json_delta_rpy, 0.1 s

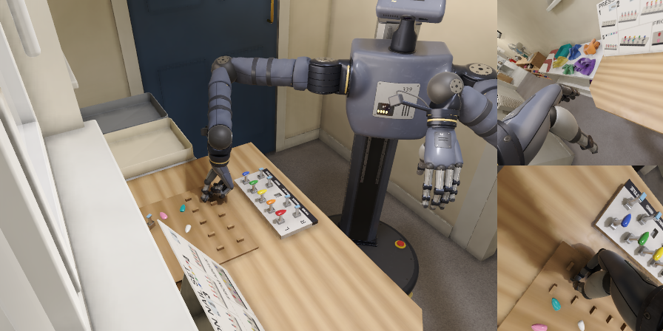R 364 -558 26, 43 -53 -73, -46 57 -68, 0, tips 15 39 124, 17 52 126, 7 44 67, -10 41 60, -22 41 54. L 527 24 276, 0 0 -100, -100 0 0, 96, tips 15 12 123, 21 -106 124, 4 -106 125, -13 -107 122, -28 -104 102. Base. Camera 1306 -228 873, -79 -16 -59, -18 98 -2

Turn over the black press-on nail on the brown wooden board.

{"right": {"position": {"x": -0.5, "y": 1.0, "z": -1.3}, "rotation": {"roll": 0.0, "pitch": 0.5, "yaw": 0.0}}}
